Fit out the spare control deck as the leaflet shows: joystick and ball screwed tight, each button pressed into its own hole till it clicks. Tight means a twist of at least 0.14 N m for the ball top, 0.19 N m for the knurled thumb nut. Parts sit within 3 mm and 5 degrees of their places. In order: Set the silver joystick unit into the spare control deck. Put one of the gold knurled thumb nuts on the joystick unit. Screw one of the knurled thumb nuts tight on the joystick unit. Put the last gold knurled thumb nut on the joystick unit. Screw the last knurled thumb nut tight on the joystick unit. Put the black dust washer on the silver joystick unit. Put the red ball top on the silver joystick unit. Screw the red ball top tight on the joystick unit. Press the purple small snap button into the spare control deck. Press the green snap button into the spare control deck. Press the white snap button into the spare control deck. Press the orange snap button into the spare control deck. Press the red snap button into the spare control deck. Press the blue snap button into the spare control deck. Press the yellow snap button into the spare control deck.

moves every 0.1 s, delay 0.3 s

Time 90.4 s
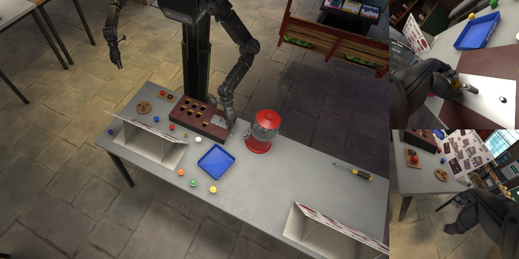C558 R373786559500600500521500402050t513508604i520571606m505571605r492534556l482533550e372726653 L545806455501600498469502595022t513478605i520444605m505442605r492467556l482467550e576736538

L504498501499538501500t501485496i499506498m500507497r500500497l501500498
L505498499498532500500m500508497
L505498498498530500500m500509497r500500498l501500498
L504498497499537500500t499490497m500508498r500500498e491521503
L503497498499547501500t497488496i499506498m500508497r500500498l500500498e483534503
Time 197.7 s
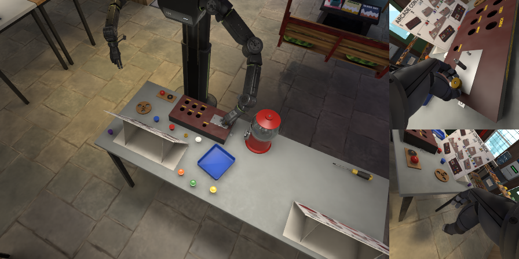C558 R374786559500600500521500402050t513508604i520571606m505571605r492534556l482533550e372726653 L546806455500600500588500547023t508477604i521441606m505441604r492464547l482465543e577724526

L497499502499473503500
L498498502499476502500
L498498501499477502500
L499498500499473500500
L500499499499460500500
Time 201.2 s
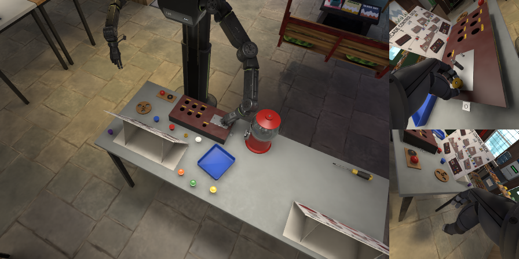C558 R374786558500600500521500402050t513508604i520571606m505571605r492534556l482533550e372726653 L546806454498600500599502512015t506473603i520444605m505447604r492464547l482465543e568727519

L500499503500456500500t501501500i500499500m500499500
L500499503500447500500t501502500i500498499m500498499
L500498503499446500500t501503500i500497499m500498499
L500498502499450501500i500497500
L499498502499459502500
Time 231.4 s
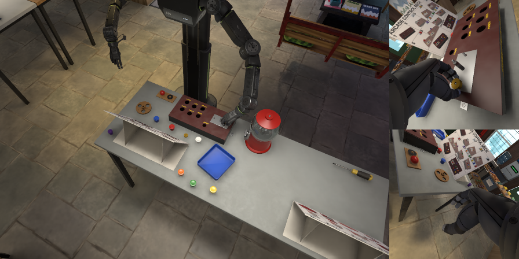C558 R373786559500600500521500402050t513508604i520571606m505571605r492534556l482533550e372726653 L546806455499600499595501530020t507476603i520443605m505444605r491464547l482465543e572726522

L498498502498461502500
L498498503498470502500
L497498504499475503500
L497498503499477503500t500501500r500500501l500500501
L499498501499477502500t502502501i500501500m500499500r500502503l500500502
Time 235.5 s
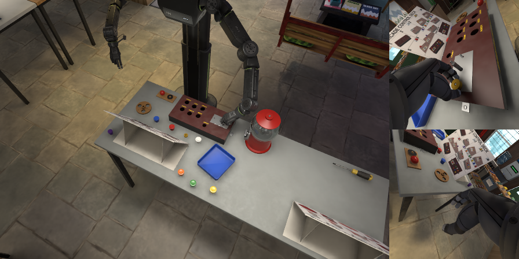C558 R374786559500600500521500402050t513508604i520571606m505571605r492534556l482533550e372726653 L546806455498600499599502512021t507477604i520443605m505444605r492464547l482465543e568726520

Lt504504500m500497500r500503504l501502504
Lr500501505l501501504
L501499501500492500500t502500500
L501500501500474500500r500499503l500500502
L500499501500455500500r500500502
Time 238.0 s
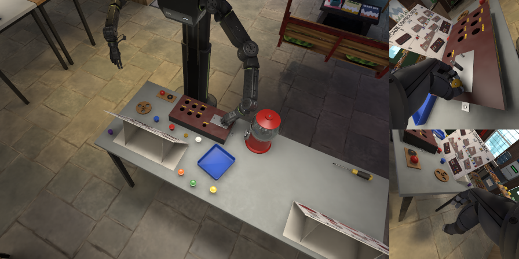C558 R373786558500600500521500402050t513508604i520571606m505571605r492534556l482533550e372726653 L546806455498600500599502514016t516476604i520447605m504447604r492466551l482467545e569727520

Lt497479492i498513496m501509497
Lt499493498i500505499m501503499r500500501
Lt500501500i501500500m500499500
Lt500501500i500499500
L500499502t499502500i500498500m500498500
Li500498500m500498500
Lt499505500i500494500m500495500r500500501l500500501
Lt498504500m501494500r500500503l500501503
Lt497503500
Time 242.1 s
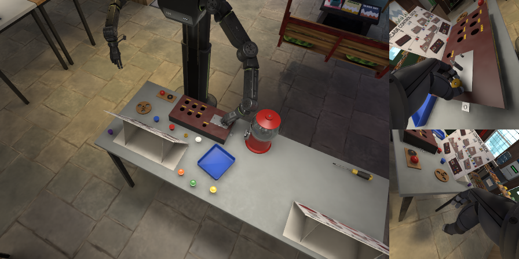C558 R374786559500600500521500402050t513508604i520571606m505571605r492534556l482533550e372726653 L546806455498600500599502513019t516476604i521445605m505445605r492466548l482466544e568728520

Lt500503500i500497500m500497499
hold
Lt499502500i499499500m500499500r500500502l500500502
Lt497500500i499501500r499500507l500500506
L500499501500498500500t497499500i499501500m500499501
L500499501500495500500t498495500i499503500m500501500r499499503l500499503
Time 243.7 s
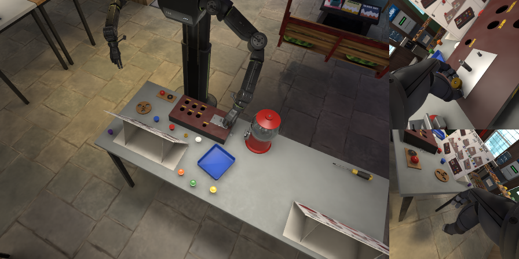C558 R374786559500600500521500402050t513508604i520571606m505571605r492534556l482533550e372726653 L546806455501600500567499574027t513481604i520441605m505440605r492466555l482467550e581717527

L499499501499477501500
L499499501499468500500
L500499499499454500500t500501500
L502498499499440500500e489543520
L503498498498432499500
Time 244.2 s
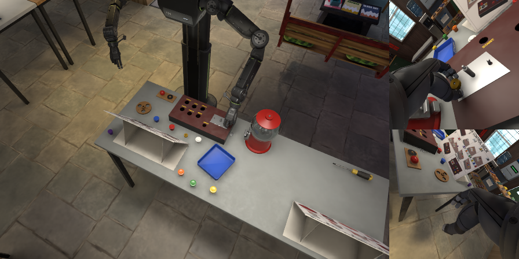C558 R374786559500600500521500402050t513508604i520571606m505571605r492534556l482533550e372726653 L545806456500600499538501592028t512480604i520440605m505440605r492466555l482467550e583715527

L504497499498443499500t500496500i500504500m500504500
L503498501498465499500
L502498502499498499500t500496500i500504500m500504500
L500499502499529499500t500496500i500504500m500504500
L500500502500551499500t500501500i500501500m500502500
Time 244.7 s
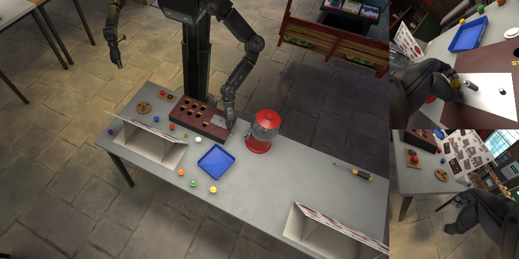C558 R373786559500600500521500402050t513508604i520571606m505571605r492534556l482533550e372726653 L545806455500600499470501596027t512481604i520441605m505441605r492466555l482467550e578729533

L500500502501564500500t501495499i500502499
L500499502500560501500t501490497i499505498m500504498r500500498l501500498
L502498501499547501500t501486496i499507498m500507497
L502498500498534502500t500489497r500500497
L503497500499527501500l501500498
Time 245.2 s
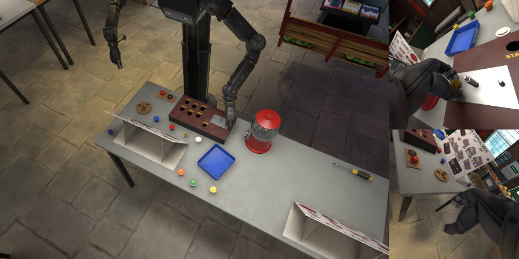C558 R374786559500600500521500402050t513508604i520571606m505571605r492534556l482533550e372726653 L545806455501600499500501600021t513477604i520444605m505443605r492466555l482467550e581724532

L504497499499523500500m500508498r500500498
L504497498499522500500t498492498i499502500m500507498r500500498l500500498
L503498498499526500500t497490497i499503499m500508497r500500498l500500498
L502498499499537500500t495490497i499504499r500500498
L501498500499549501500m501506498r500500498l500500498
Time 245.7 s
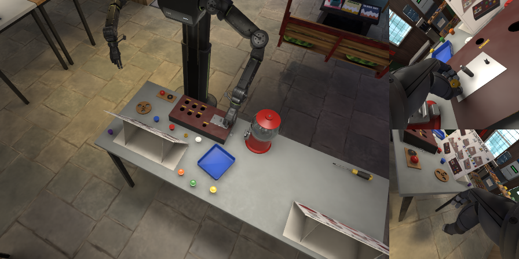C558 R373786559500600500521500402050t513508604i520571606m505571605r492534556l482533550e372726653 L545806456499600500549501587016t515474604i520447604m505444605r492466552l483467547e582713526

L501498500499560502500t494490497r500499498l500499498
L500498500499563502500
L499498502500549503500t494490496i499508497m500505498
hold
Lt498490497m500502499r499499499l500499499
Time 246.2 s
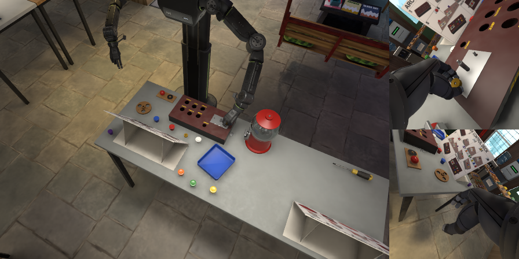C558 R373786559500600500521500402050t513508604i520571606m505571605r492534556l482533550e372726653 L546806455501600500585500553018t516475604i520444605m505445605r492466549l482467544e578721526

L499498504500505500500t502490497i499508498
hold
Lt504489497m500503499r500499499
hold
Lt503491498i500505499m500502499
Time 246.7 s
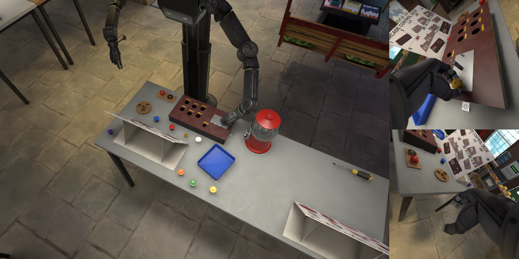C558 R374786558500600500521500402050t513508604i520571606m505571605r492534556l482533550e372725653 L546806454498600499599502513017t509475603i520444605m505446604r491465548l482465543e568727520

L500498503500498499500t501497500i500502500m500501500
L500498503500492499500t499500500i500499500m500499500r500501501
L500499503500475499500t500501500m500498500
L500499503500457500500t500501500i500498500m500498500
L500499503500447500500t501502500i500498500m500498500
L500498502500446501500i500498500
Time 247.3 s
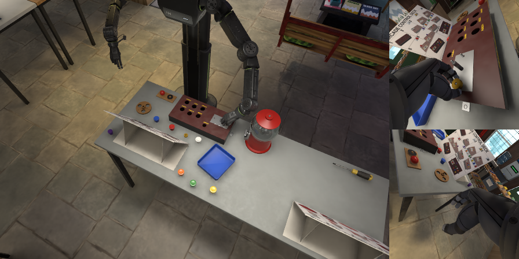C558 R374786558500600500521500402050t513508604i520571606m505571605r492534556l482533550e372726653 L546806455498600499599502515019t509476604i520444605m505446605r492464547l482465542e568727520

L499498502499450501500m500499500
L498498502499458502500
L497498502498466502500
L497498503499473503500
L497498503499475502500t501501500m500499500r500500502l500502502
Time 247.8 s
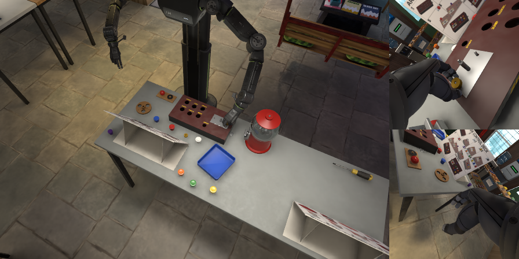C558 R374786559500600500521500402050t513508604i520571606m505571605r492534556l482533550e372726653 L546806455501600500573499568024t509479604i520441605m505443605r492465548l482465542e580719527

L498498502499476502500t502502500r500500503l500502504
L499498501499472501500r500501503l500501504
L499498500499461500500m501500500r500500502
L501498499499447499500r500500502e493541521
L502498499498436499500r500500502
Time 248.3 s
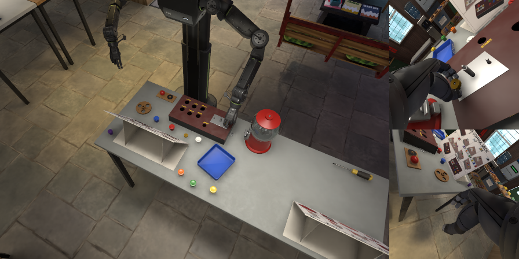C558 R373786559500600500521500402050t513508604i520571606m505571605r492534556l482533550e372726653 L545806456500600500541500591026t510480604i520441605m505441605r492465549l482467544e582714527

L504497499498435499500t501498500i500502500m500499500r500501504l501501503
L503497501498453499500t501496500i500504500m500499500
L502498501498480499500
L501500501499514499500i500504500
L501501501500541500500t501497500i500499500
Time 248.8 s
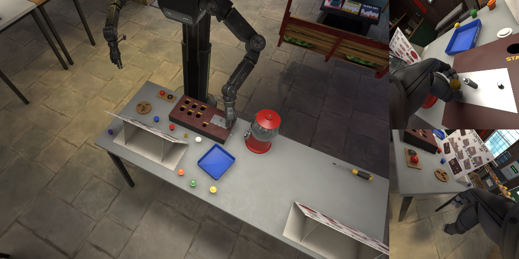C558 R373786559500600500521500402050t513508604i520571606m505571605r492534556l482533550e372726653 L545806455500600500478500598027t511480604i520441605m506441605r492466553l482467547e579728533

L500501502501559500500t501498500i500501500m500501500
L500500502500564501500t501493498i499503499m500504499r500499498l500499499
L501498501499555501500t501489497i499507498m500506498r500500497l500500498
L503498500499542501500t501489497i499507498m499506498
L504498499498531501500t500490497m499507498r500500498l501500498
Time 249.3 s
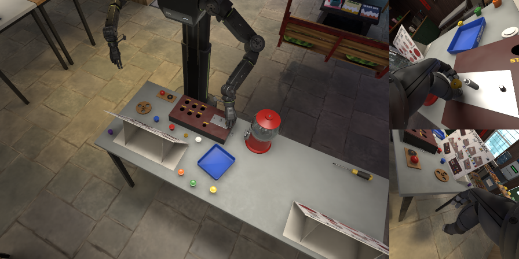C558 R373786559500600500521500402050t513508604i520571606m505571605r492534556l482533550e372726653 L545806455501600499490501600022t513476604i520443605m506440605r492467555l482468550e581726534

L505497499498525500500r500500498l501499498
L505497498498523500500t497491497r500500498
L504497498499524500500r500500498l500500498
L503498498499534500500t495491497r500500498l500500498
L503498498499546501500
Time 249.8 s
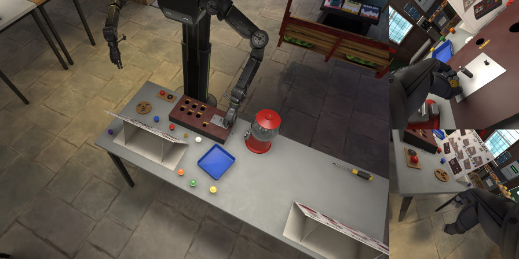C558 R373786559500600500521500402050t513508604i520571606m505571605r492534556l482533550e372726653 L544806456499600500547501588015t516473603i519448604m504442604r492466552l483467547e582715527

L502498498499557502500t494491497i499506499r500499498
L502498498499564503500
L501498499499554503500t491491497m501505499l500499499
hold
L499498500500518501500t492490497i499509498m501504499r499499499
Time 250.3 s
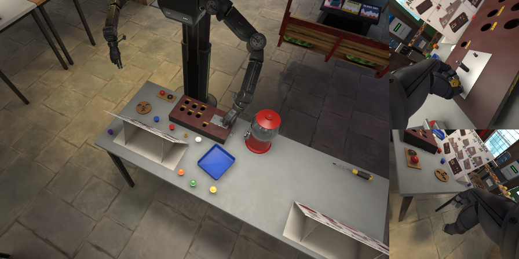C558 R373786559500600500521500402050t513508604i520571606m505571605r492534556l482533550e372726653 L545806456501600500582499557016t518473603i520445605m504443604r492466549l482467544e579721526

hold
L500498502500503500500
hold
hold
hold
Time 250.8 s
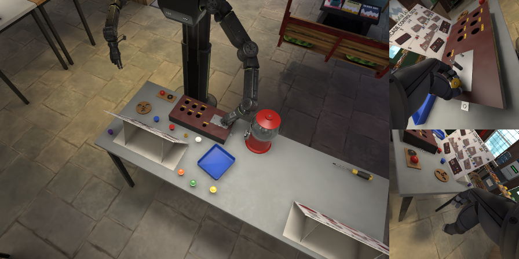C558 R374786558500600500521500402050t513508604i520571606m505571605r492534556l482533550e372726653 L546806455499600500599501514018t512475604i520444606m505444604r491465548l482466543e568727520

Lt498487496i499507497m500503499r500499499l500499499
Lt498492497i500505498m500502499
L500498501500497500500t500498500i500501500m500501500r500501500l500500501
L500498501500490500500t500501500i500499500m500499500r500501501l500501501
L500499501500471500500t500502500i499498500m500498500
L501499501499454500500t499502500i500498500m500497500
L500499502499446500500t500502500i500497500m500497500
L499498502499445500500t500502500m500499500e530467511
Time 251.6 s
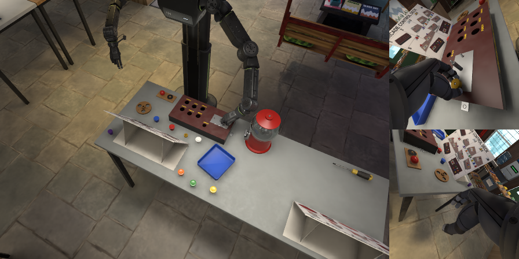C558 R373786559500600500521500402050t513508604i520571606m505571605r492534556l482533550e372726653 L546806455498600500599502516020t512477604i520444606m505443605r491465548l482465543e569727521

L498499502499451501500m500501500
L499499502499460502500m500502500
L498499503498469503500
L498499503499474503500
L498498503499476502500
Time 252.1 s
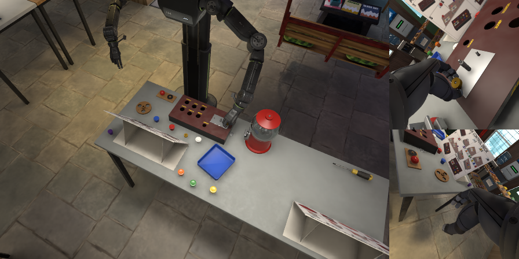C558 R374786559500600500521500402050t513508604i520571606m505571605r492534556l482533550e372726653 L546806455502600500570499571026t512479604i520441605m505441605r491465548l481466544e581718527

L498498501499477501500
L499499500499471500500
L500499499499458500500
L502498499499444500500
L503498499498435500500
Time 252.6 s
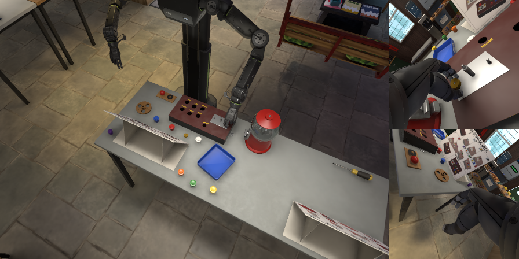C558 R374786559500600500521500402050t513508604i520571606m505571605r492534556l482533550e372726653 L545806456500600500540501592026t512479604i520441605m505441605r491465548l481466544e583715527

L504498499498438499500t501497500i500504500m500499500r500501508l501501506
Lt501496500i500503500m500502500r500501507
L501498501499487499500t501491498i499505499m500504499r500500503l501500503
L500499501500520499500t502487496i499506498m500507498r500500498l500500498e509485498
L500499501500545500500t502486496m500506498
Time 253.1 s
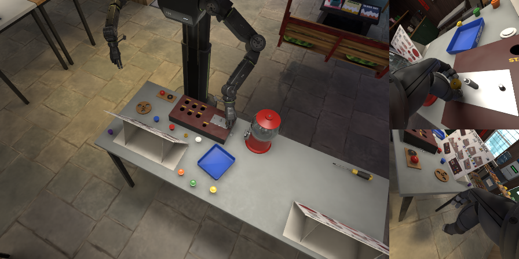C558 R373786559500600500521500402050t513508604i520571606m505571605r492534556l482533550e372726653 L545806455500600499475501597025t512479604i520441605m505441605r491466550l482466545e579728533

L500499501500561500500i500507498r500500498l500500498
L500499502500563501500r500500498l501499498
L501498501499552501500t498488497m500505499r500500498
L502497500499538501500t497490497i499505499m500508498r500500498l500499498
L503497500498527501500t496493498i499503500m501508498r500499498
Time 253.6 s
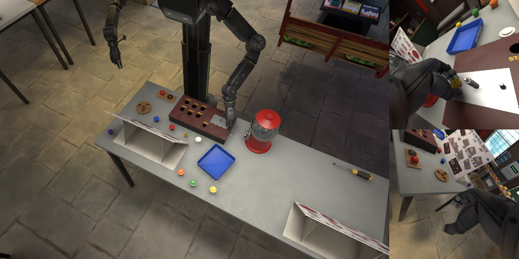C558 R374786559500600500521500402050t513508604i520571606m505571605r492534556l482533550e372726653 L545806455501600499494501600018t515475604i520444605m505445604r492466552l482467546e581724532

L505498499499523500500t496491497m501508497r500499498l500500498
L505498498499521500500l500499499
L504498498499522500500t494490497i500502499m500508497r500499499
L503498498499531500500r500499499
L502498499499543501500
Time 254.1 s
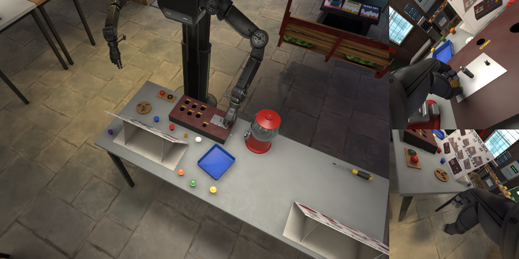C558 R373786559500600500521500402050t513508604i520571606m505571605r492534556l482533550e372726653 L544806456499600499547501588015t516473604i520447605m505443605r492465549l482466544e582713526

L501498499500555501500
L501498499500563502500
L499498501500557503500t496489496i499507498m500506497r500499499
L498498503500539503500
Lt500494498m500502499
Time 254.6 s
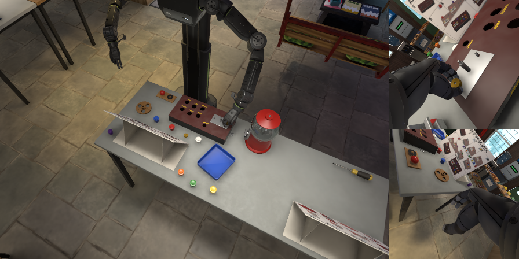C558 R373786559500600500521500402050t513508604i520571606m505571605r492534556l482533550e372726653 L546806455501600500580499560018t514474604i521444605m505445605r492464547l482465543e579720526

Lt503492498i498509498m500502499
Lt503490497
Lt504490497i499507498m500503499
Lt505489497i499507498
L499499503500499500500t502495499i500504499m500502499
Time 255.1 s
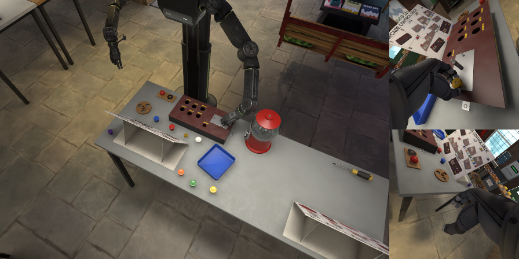C558 R374786558500600500521500402050t513508604i520571606m505571605r492534556l482533550e372726653 L546806454498600499599502514016t508474603i520444605m505446604r492464547l482465543e568727520

L499498503500497500500t499500500i499500500m500499500
L500498503500484500500t500501500i500499500
L500499502500465499500t500501500i500498500m500498500
L500499502501451500500t501502500i500497500m500498500
L500499502500446501500m500498500
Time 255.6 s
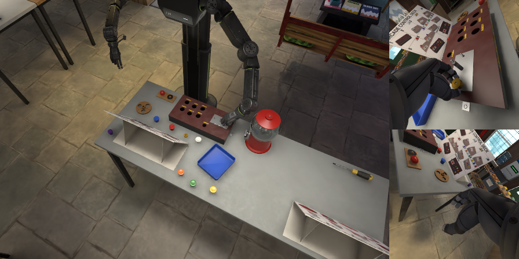C558 R374786558500600500521500402050t513508604i520571606m505571605r492534556l482533550e372726653 L546806454498600499599502514018t508476604i520444605m504445604r492464547l482465543e568727520

L499498502500447501500
L498499502499454501500i500501500
L498498502499462502500t500501500i500501500r500500501l500500501
L497498503498470502500m500501500
L497498503499474503500
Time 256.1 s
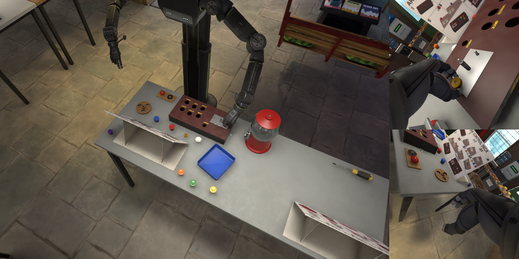C558 R374786559500600500521500402050t513508604i520571606m505571605r492534556l482533550e372726653 L546806455501600500573499568024t508478604i520440605m504443604r492464547l482465543e579720527

L498498502499476502500t501501500m501500500r500501501l500501501
L499498501499476502500t502502500r500500501l501502502
L499499500499469500500m500499500r500500501
L500499500499455500500r500500501l500500501
L501498499499442499500r500500501l500500501e490543520
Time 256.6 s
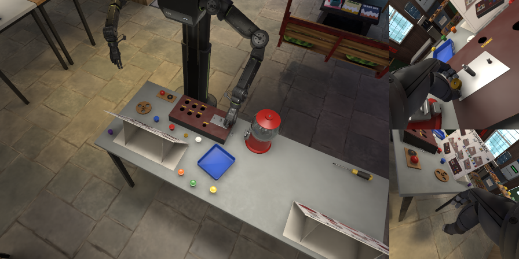C558 R374786559500600500521500402050t513508604i520571606m505571605r492534556l482533550e372726653 L545806455500600500541500591024t509479604i520441605m505442604r492464548l481465544e582714526

L503498499498433499500i500499500m500500501r500501501
L503498500498442499500t502496501i500504500m501498501r500502506l501501504
Lt502497501
L501499502499494499500t502496500i500504500
L501499501499526499500t501498500i500499500l500500501
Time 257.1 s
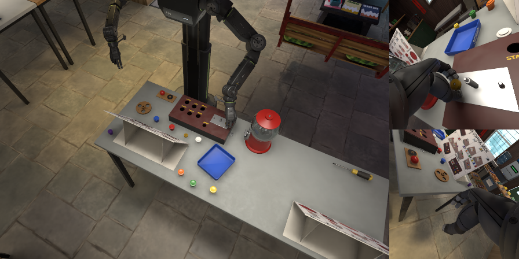C558 R373786559500600500521500402050t513508604i520571606m505571605r492534556l482533550e372726653 L545806455500600500479500598026t510480604i520441605m505441605r492465550l482466546e581725532

L500500501500550500500t501495499i500502500m500503500
L500500502501563500500t502491498i499504499m499505499r500500498l500500498
L501499502500561501500t501488496i499506498m499506498
L502499501499549501500t501488497i499507498m500505498r500500497
L503498500498536501500t500489497m500506498l501500498
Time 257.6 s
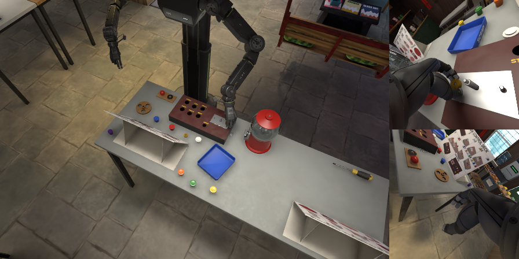C558 R373786559500600500521500402050t513508604i520571606m505571605r492534556l482533550e372726653 L545806455501600499489501599021t513476604i520444605m506441605r492466555l482467550e580728533

L504498499498527501500t498490497m500507498r500500498
L505498498499523500500t497490497r500500498l501500498
L505498498499522500500r500500498l500500498
L504498497499525500500
L503498498499536500500t494489496r500500498l500500498
